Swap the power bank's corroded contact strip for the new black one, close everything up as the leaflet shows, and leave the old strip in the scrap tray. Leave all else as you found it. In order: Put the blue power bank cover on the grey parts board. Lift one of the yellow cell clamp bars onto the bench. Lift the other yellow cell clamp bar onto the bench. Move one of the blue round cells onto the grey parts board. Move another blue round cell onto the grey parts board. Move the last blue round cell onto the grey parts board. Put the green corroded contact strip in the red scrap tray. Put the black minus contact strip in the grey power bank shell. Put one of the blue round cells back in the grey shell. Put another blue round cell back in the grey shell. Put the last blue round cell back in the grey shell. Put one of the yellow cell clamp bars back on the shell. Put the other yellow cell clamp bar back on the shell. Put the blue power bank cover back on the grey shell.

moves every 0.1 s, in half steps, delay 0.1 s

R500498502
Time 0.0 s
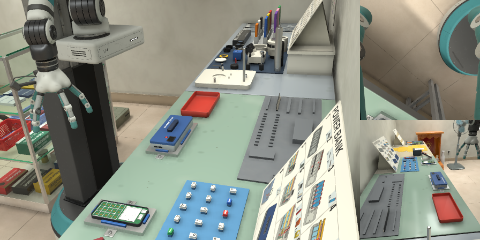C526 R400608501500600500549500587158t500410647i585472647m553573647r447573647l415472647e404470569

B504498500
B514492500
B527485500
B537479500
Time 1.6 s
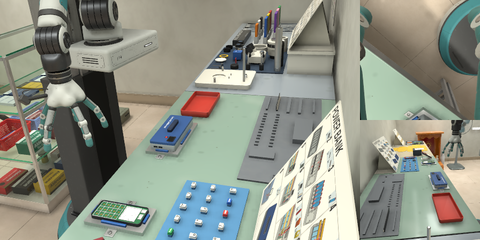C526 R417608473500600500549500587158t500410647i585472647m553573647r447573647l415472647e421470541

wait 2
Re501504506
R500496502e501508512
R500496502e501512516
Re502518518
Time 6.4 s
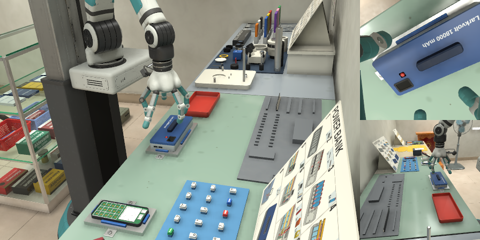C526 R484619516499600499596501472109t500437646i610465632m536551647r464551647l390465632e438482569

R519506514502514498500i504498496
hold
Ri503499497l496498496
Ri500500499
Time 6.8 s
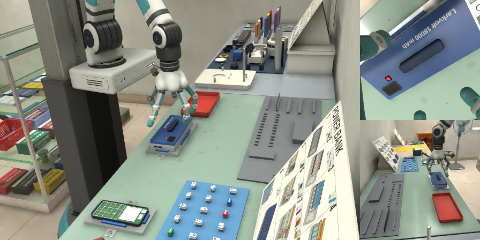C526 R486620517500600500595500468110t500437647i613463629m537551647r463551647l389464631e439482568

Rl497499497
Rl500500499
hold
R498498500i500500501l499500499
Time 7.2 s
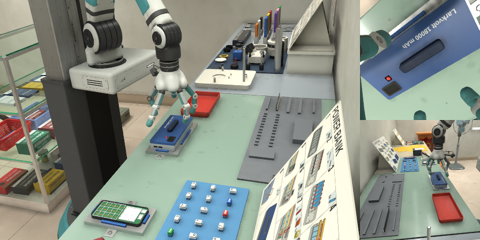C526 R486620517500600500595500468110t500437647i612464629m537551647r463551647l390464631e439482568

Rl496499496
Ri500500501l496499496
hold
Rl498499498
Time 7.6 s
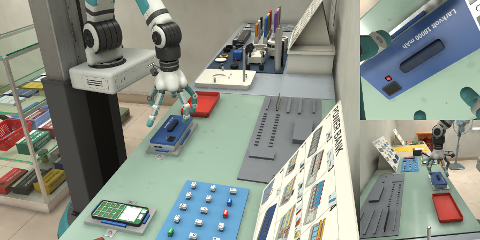C526 R486620517500600500595500468110t500437647i612464630m537551647r463551647l390464631e439482568

R498508500
R496528502t500505500m497496500r503496500l498499498
R494542502t500501500m499499500r501499500l498499498
R494546502t500503500m498497500r502497500
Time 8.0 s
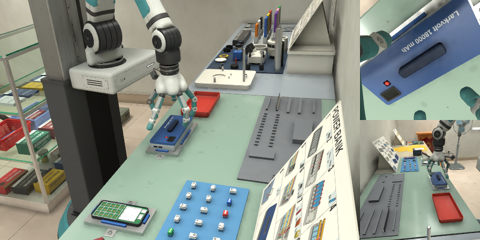C526 R485627518500600500595500468105t500439647i612464630m536549647r464549647l389464631e442483565

R494542502t500499500m500501500r500501500l498499497
R496532502
R496518502
R498506502l498499498
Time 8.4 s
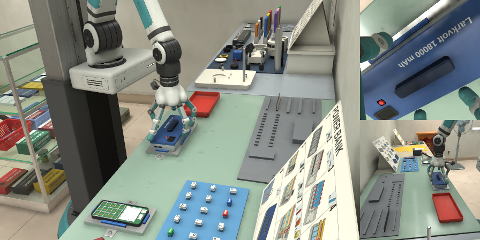C526 R485633518500600500595500468106t500439647i612464630m535549647r465549647l391464632e446486560

R498500502l498500498
hold
Rt500503500m498497500r502497500l497499497
R498498500500502500500t500507500m496494500r504494500
Rt500510500m494492500r506492500
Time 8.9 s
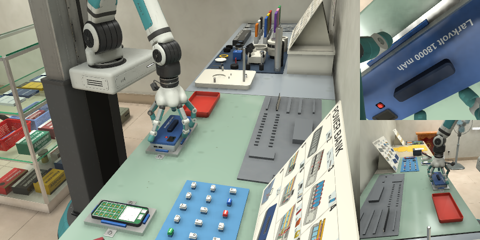C526 R485633518500600500595500467101t500441647i612464630m534547647r466547647l391465633e446486560

Rt500511500m494491500r506491500l496499496
Rt500511500m501500500r499500500
Rt500503499m498497499r502497499
Rt500513497i499500501m493489498r507489498l499500499
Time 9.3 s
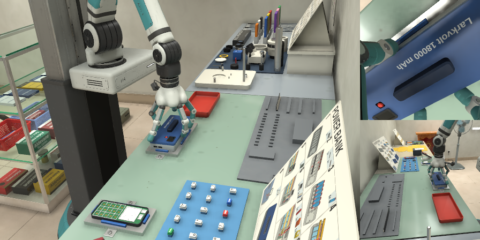C526 R484633518500600500594500467092t500449647i612464630m532545647r468546647l391465633e446486560

Rt500521494i496501504m487481496r513481496l502500501
Rt500524493i493502506m486479495r514479495l504501504
Rt500526492i493502506m486479494r514479494l505501504
Ri494502505m488479494r512479494l504501503
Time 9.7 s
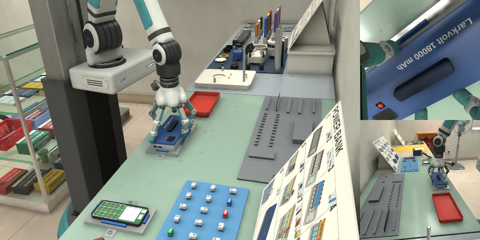C526 R485633518500600500594500467087t500450646i605466636m529543646r471544646l396466637e446486560

Rt500526492i494502504l504501503
hold
R498498500500496500500
R500500500500488500500i495502503l503501502
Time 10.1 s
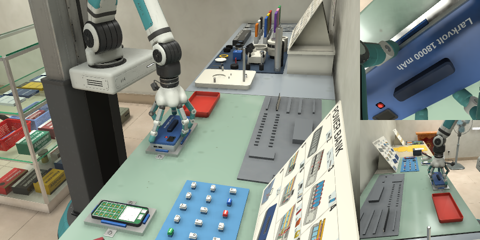C526 R485633518500600500595500469087t500450646i601467639m529544646r471543646l398466638e446486560

R500498500500486500500i493502504m490478494r511479494
R498496500
R498494498500494498500i493501504m493476495r512480495l503502502
R498492498i493501504l504502503
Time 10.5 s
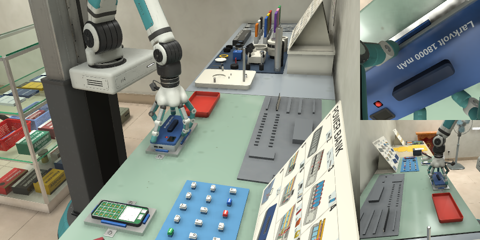C526 R485633518500600500596500474087t500449646i599469640m527544646r470542646l398466638e446486560

R498492500
Rm494475495l505502504
Ri493501504m495475495l504502503
Rl502502502
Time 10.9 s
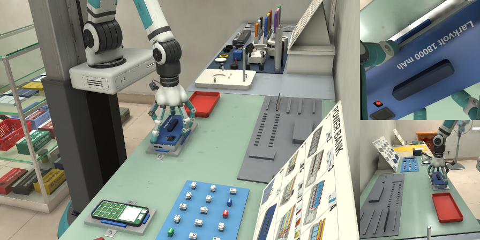C526 R485632518500600500596500474087t500449646i599469640m527544646r470542646l399466639e446485561

hold
R498494500500500500500t500524493m498476495r509482496
R498492500500506500500t500521495m499477496r507484497
R498488500500508500500t500520495m500479496r505484497
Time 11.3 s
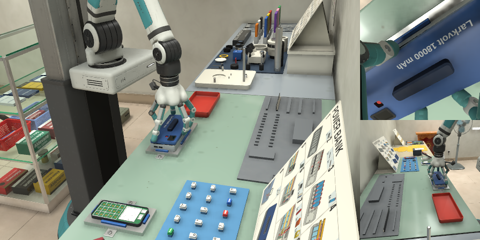C526 R485631518500600500596500471086t500449646i599467640m529543647r472542646l398468639e445485561

R498486498500508500500t500519495m499480496r504485497
R506480498i494503504m499482497r503486498
R518468498t500519496m499482497r502486498
R542468500t500519496m499483497
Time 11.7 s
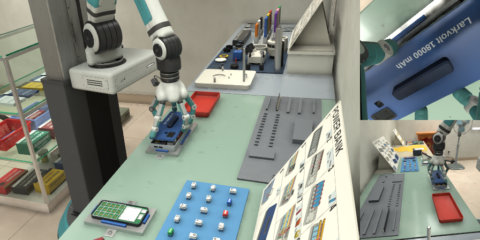C526 R487627518500600500595500468087t500448647i599467640m530542647r472542646l398468639e444484564

R570482500t500518496i495502503m500483497r501487498
R590496496
R596500492
R597500490i495503503r501487498
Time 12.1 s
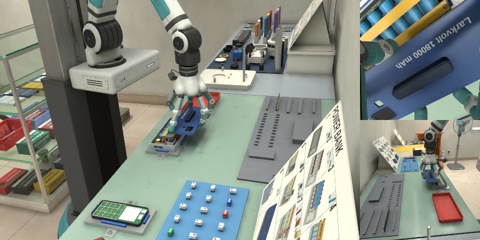C526 R505625517500600500595500468087t500448647i599467640m530542647r471542646l398468639e452487562

R601498489m500484497r500487498
R604496491
R602496493
R602496493i494503504m501484497
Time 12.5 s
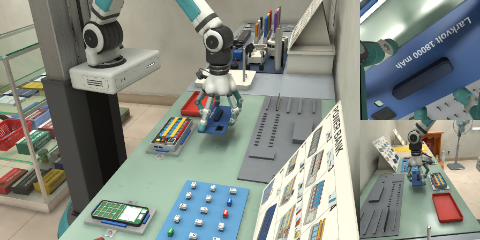C526 R529625516500600500595500468087t500447647i599467640m530542647r471542646l398468639e465495558

R602498493
R600500492
R598498492
R600496492i495503503r499487498
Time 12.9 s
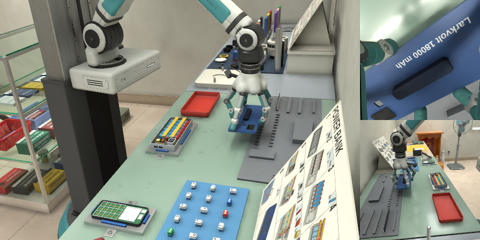C526 R555625514499600500595500468087t500447647i598467640m531542647r471542646l398468639e478505555

R604498491
R604500491
R604500495
R598504496500502498500
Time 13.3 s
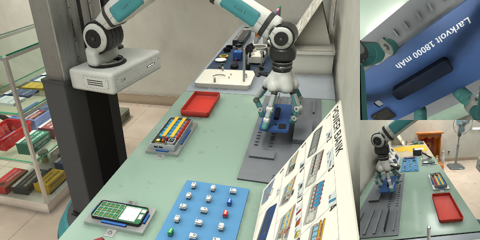C526 R576625513499600500595501468087t500447647i598467640m531542647r471541646l398468639e491521553

R588512495
R564524495
R532542497
R512544501
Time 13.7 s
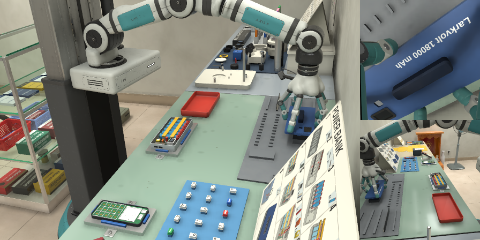C526 R590631512499600500594501467087t500447647i598467640m531542647r470541646l398468639e500540552

R504534500
R500522500
R498510498
R498502498t500509498i497501502m499493499r500494499l501500501
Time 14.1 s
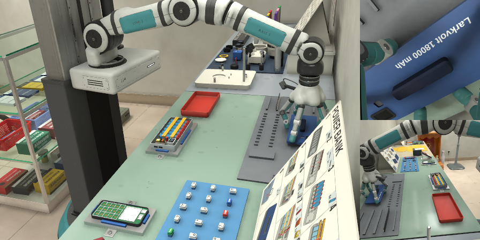C526 R591637512500600500594500467087t500447647i599467640m531542647r470541646l398467639e501544551

Rt500501500i499500500m500501500r501500500l501500500
Rt500499500i499500500r500501500
Rm501501500r499501500
Rl498500499
Rt500499500m502501500r498501500
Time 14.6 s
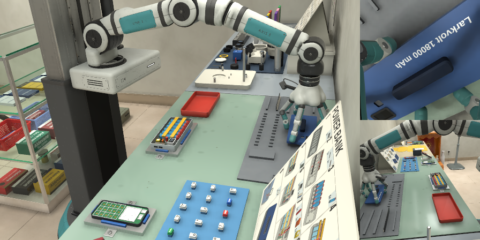C526 R591637512500600499594500467091t500445647i600467639m531544647r471543646l399467639e502544551

Rt500496500m504504500r495504500
Rt500494500i503500498m505505500r495505500l498499498
Rt500496500i510498493m503504500l493497494
Rt500499500i511497492l493497494
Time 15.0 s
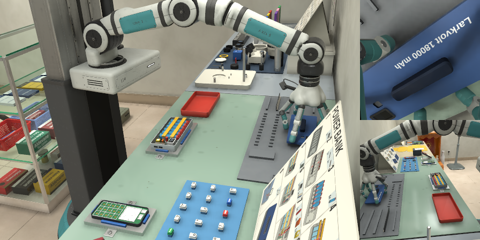C526 R591637512500600500594500467101t500441647i601467638m534547647r466546646l396467637e502544551

Rt500501500i510497492l492497493
hold
Rl497499496
hold
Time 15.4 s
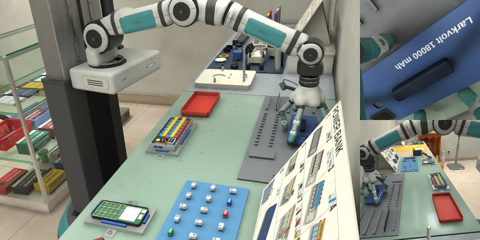C526 R591637512500600500594500467102t500441647i612464630m535548647r465548646l389464631e502544551

hold
Rl496499496
Rl496499496
R496496500
hold
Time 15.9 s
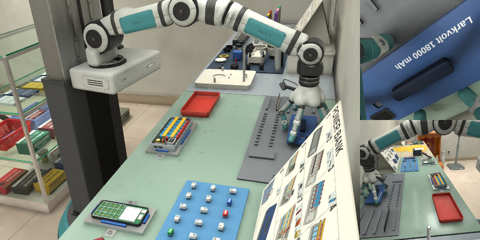C526 R591637512500600500594500467102t500441647i612463629m535548647r465548646l390465632e501544551

hold
hold
R496492500
R496482500
R498472498
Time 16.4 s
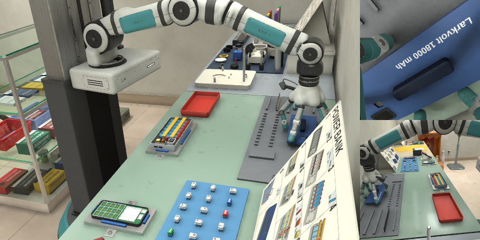C526 R591636512500600500594500467102t500441647i612463629m535548647r465548646l390465632e501542552

R496464498t500502500m499499500r501498500l497499497
R478458500t500505500m497496500r503496500
R454458506t500508500m495493500r505493500
R430472508t500510500m493491500r506491500
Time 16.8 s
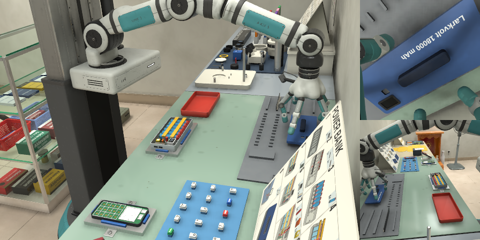C526 R588629512500600500594500467097t500444647i612463629m533546647r467546646l391465632e497532552

R412488509t500511499m493490499r507490499
R405496510498500502500t500512496m493490496r507490496
R401496510t500512492m493490492r507491492
R401496510t500511489m494491489r506492489
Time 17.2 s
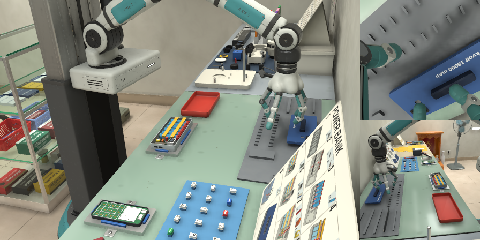C526 R566626515500600499594499467065t500460643i612463629m524533643r476533643l391465632e486513555

R400498508t500510490m494492490r506492490
R400500508498500502500t500510493m494492493r506492493
R400498508t500508497m494492497r506491497
R401498510m494492499r506491499
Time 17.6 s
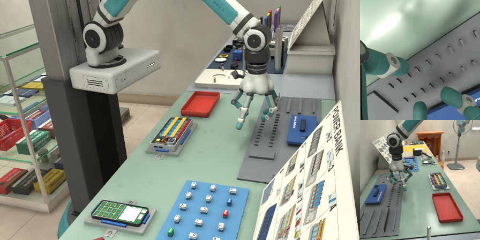C526 R547626516500600498594499467043t500471633i612463629m518524633r482524633l391465632e474501557

R401500512t500503500m497496500r504494500
R399500515498500502500t500502500m497496500r503496500
R399500515t500503500m497496500r503497500
R401500512t500504500
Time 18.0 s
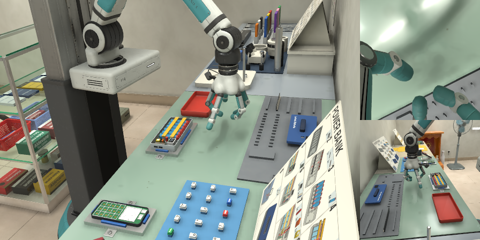C526 R522627520499600497594499467029t500475633i612463629m513518633r488517633l391465632e462492561

R401500512498500502500t500506500
R403498510t500502499m499499499r501499499
R408496508t500504497i497501503m497496497r503496497l499499499
R418500507t500502500i501500500m500499500r500499500l497499497
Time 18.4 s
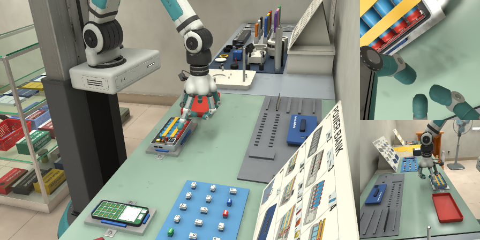C526 R503627521499600496595499467022t500480632i612463629m511515633r489515632l391465632e450486565

R430506508t500503499i499500501m499498499r501498499
R452516506498500502500t500504498i495502505m498497498r502497498l501500500
R474524504t500500501i501500499m501501501r499501501l496499496
R488518503m501502501l497499498
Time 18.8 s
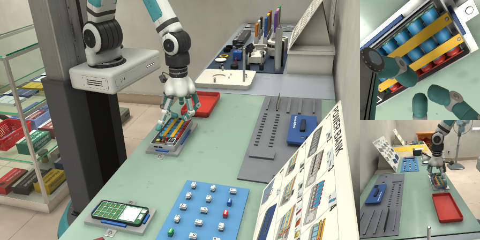C526 R490629523499600495595500467015t500484630i610464632m509512631r491512631l392465634e447485565

Rr498503502l495498495
R498498500i503499497
Rt500499500
R498500500
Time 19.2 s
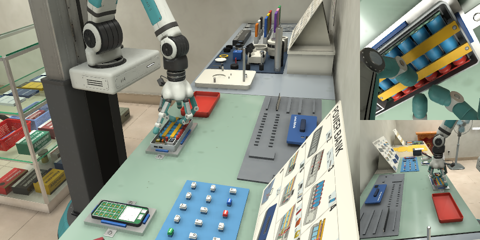C526 R489631523498600495595500467020t500482633i611464631m511515632r489515632l388463630e447485565

R498512500
R500524500
R500524498
R498518500
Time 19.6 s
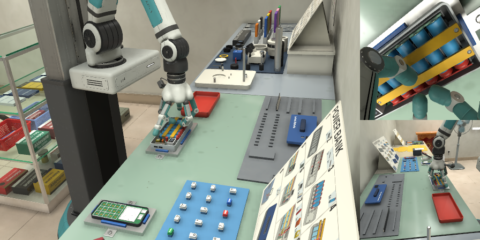C526 R489634523498600495595500467021t500481632i611464631m511515632r489515633l388463629e450486562

R496510500
R498504500500498498500
Rt500499502
Ri502499498m499499500r501499500
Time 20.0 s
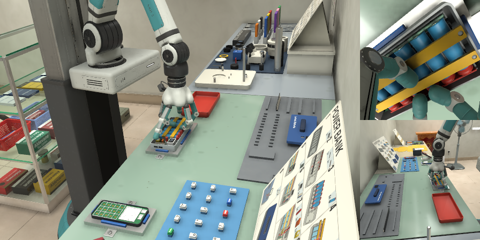C526 R489636523498600495595500468020t500483630i611464631m511515632r489515633l388463629e450487561

Rt500502502m497496500r503496500
Rt500502502
Rt500502502m497496500r503496500
Rt500503502m500500501r503496500
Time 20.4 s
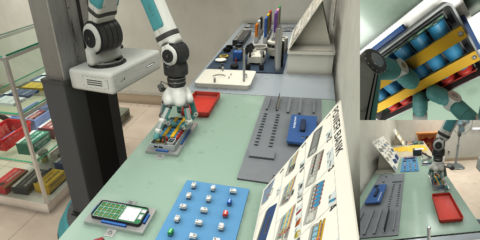C526 R489636523498600495595500468012t500486631i612463630m508511632r492511633l388463629e450487561

Rt500503501m500501500r503496500
Rt500501501r500500499
Rt500500499i499500500m499497499r501498498l501500501
R498502500500500502500t500501499i497501502m498496498r501497497l504502504
R500502500503500510500i496501504r502496497l505502505
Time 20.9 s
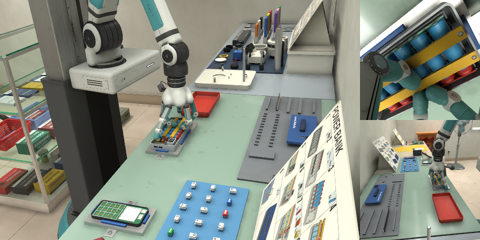C526 R489636523498600495595500468011t500487631i610464632m508512632r493511633l388463630e451487561

R500500498508500519500i497501503l506502505
R500500498508500525500t500502499i498501501l506502505
R500500498508500525500l506502504
R498500498508500519500t500504497i498501501l506502505
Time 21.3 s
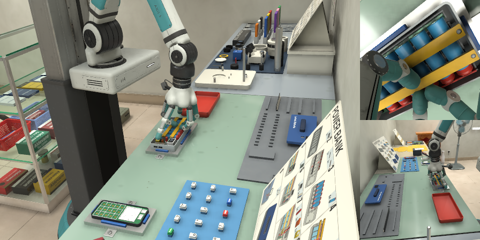C526 R490636523481598501593518469010t500486632i604466637m508510631r493509633l395466636e457490559

R496500498505500512500i499500500l506502504
R496500498t500505496i500499500l506502504
R496500500500500504500i501500500
Ri501500499l505502503
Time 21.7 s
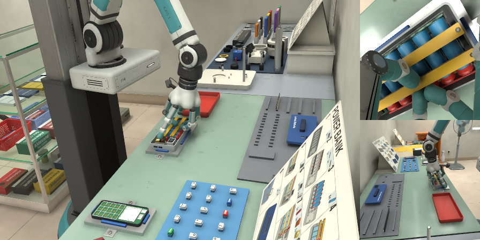C526 R490635523477597503592523469010t500486632i600467640m508510631r493509633l402468640e459491558

Rm499497500l506502503
Ri498501501
Ri496501503l505501502
R496502500500500500500i495502503m500498501l504501502
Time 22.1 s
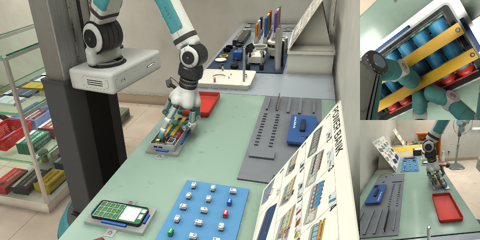C526 R490635523476597503592524469009t500486632i599468640m507510631r493509633l408470644e459491557

R494498501497500492500
R494492501494500482500t500504496i501500499m501499501r501499498l500501500
R494486501492500479500t500504497i501499499r501499499l497499499
R496482500490500477500t500503498m498499498l495498498
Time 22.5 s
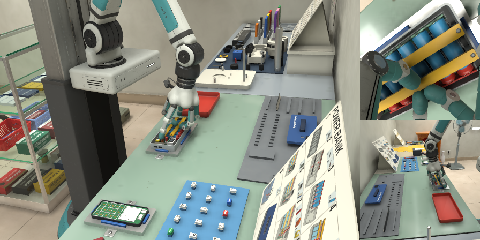C526 R489634523484599500594515468009t500487631i596469642m508510633r494510632l410471645e453488560

R510470497494500482500i500500499r500498500l494498497
R527458492t500502498i501500499l495498497
R555470481502500498500i502499498l496499497
R580488471502500498500i503499498l496499498
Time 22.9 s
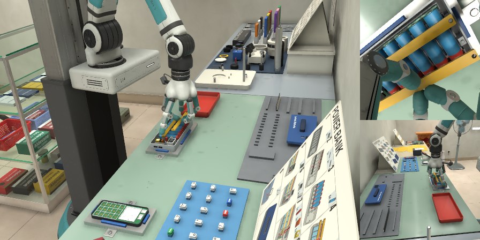C526 R496627521495600497595504468009t500487632i597469641m508510632r493510633l403468641e450486563

R588500468502500496500i503499498l497499498
R585504467502500496500m499499499
R584502469502500496500i502499499r500498499l499500499
R582502471502500496500
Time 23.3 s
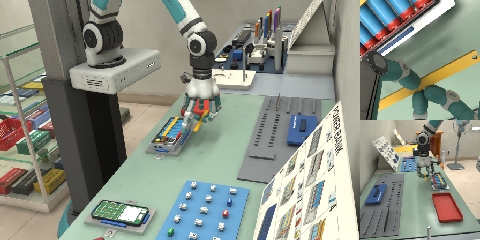C526 R516628514497600499595503468009t500487631i600467639m508510632r493510633l400468639e461492557

R570516474502500496500
R552538480502500496500
R529548489500500496500
R508548499500500496500
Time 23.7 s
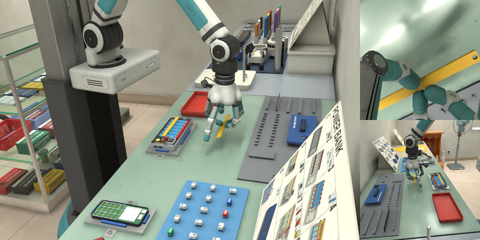C526 R528634510498600500595502468009t500487631i600467639m508510632r493510633l400468639e470501552

R496540502i501500499l499499499
R494530501
R496518498500500498500
R498510500
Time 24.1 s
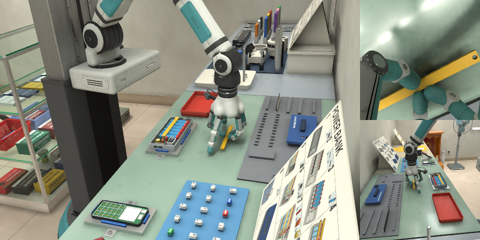C526 R528642510500600500595500468009t500487631i601467638m508510632r493510633l399467638e473504550

R498504500
R498504500t500502499m500499500r499499500
Rt500501500r500499500
Rt500499500m500501500r500501500
